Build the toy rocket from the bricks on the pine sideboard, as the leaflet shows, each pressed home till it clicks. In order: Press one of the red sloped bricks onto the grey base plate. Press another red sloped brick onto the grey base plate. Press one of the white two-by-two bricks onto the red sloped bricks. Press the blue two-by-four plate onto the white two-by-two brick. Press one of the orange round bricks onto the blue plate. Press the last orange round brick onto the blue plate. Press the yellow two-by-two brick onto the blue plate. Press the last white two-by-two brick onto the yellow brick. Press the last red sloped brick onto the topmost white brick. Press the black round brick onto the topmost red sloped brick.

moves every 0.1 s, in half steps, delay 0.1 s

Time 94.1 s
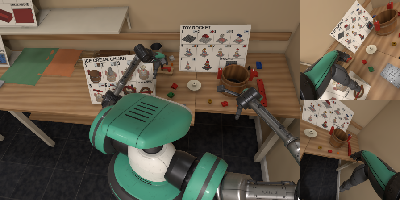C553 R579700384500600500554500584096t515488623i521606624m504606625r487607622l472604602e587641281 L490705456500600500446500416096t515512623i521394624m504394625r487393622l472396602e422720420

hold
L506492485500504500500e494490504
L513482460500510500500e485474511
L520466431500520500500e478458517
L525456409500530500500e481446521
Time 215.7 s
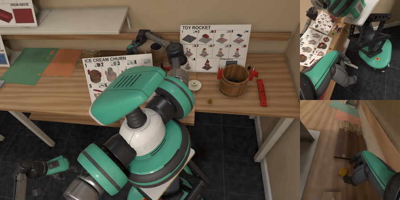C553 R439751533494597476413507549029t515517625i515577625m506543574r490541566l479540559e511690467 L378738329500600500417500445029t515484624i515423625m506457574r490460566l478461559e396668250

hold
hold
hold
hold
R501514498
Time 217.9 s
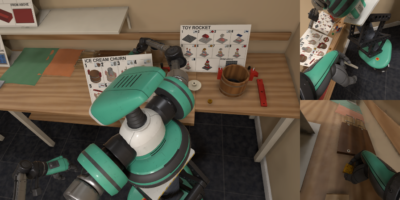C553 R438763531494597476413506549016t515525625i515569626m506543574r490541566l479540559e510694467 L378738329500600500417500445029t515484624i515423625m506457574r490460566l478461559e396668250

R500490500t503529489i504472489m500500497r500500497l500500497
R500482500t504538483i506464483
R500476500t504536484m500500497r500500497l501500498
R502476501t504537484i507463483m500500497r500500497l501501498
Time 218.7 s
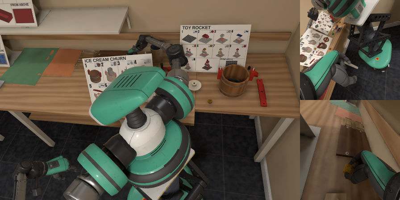C553 R438757531493597476413506549013t515528624i515568625m506543568r490540560l479540554e512692467 L378738329500600500417500445029t515484624i515423625m506457574r490460566l478461559e396668250

hold
Rm500501497r500501498l500501498
R500496500
R500472500
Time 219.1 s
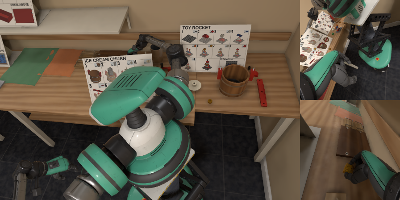C553 R438757531493597476413506549013t515528624i515568625m506544564r490541557l479541552e512692467 L378738329500600500417500445029t515484624i515423625m506457574r490460566l478461559e396668250

R503440499m500501499r499501499
R511410500
R518394498e529458498
R529388496502500501500e537456497
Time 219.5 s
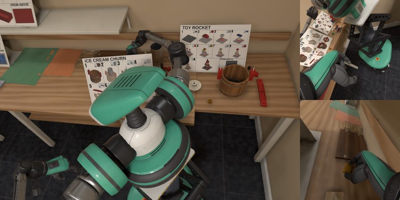C553 R439747531493597476413506549014t515528624i515568625m506545563r490542556l478541551e515688467 L378738329500600500417500445029t515484624i515423625m506457574r490460566l478461559e396668250

R540392492
R554400487503498499500
R564406480503498499500
R576420470504496500500
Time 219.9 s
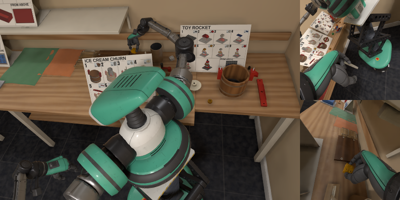C553 R446725529493597478413505549014t515528624i515568625m506545562r490542556l478541551e524681465 L378738329500600500417500445029t515484624i515423625m506457574r490460566l478461559e396669250

R584436462504492500500
R591452460503488499500
R595462460500484500500
R600472459500480500500
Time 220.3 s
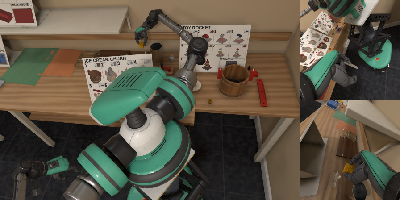C553 R463711523494598482411503545014t515528624i515568625m506545562r490542556l478541551e540680459 L378738329500600500417500445029t515484624i515423625m506457574r490460566l478461559e396669250

R599478461503480499500
R590484462501480498500
R578488464500482500500
R558492471500484500500
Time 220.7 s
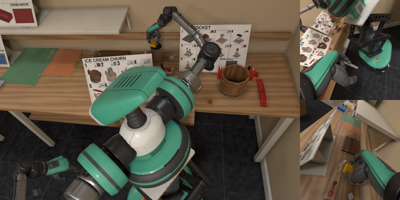C553 R482706515497598483406503533014t515528624i515568625m506545562r490542556l478541551e552682452 L378738329500600500417500445029t515484624i515423625m506457574r490460566l478461559e396669250

R542496480498488499500
R523498490
hold
hold
